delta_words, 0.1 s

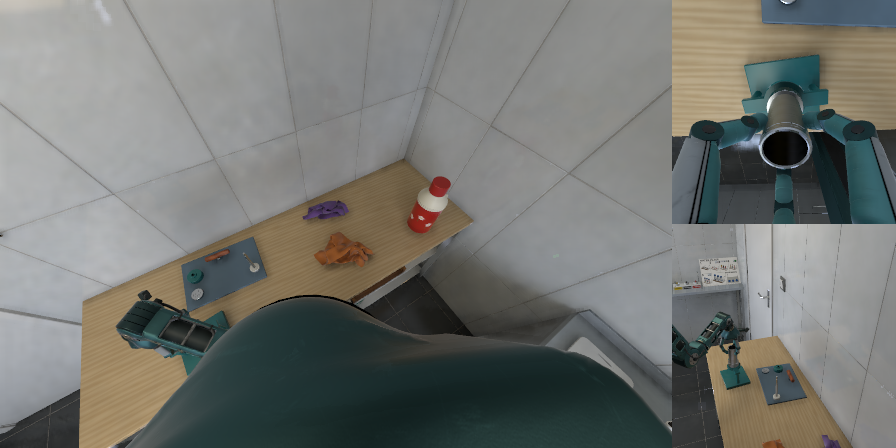R -471 728 91, 0 100 0, 100 0 -3, 42, tips 0 -29 152, 27 16 151, -24 14 151. Base. Camera 923, 0 84 55, 100 0 0

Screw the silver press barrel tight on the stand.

R right 2 up 1 away 1 cw 3 close 14t500504499i494497498m505497499 B500500500
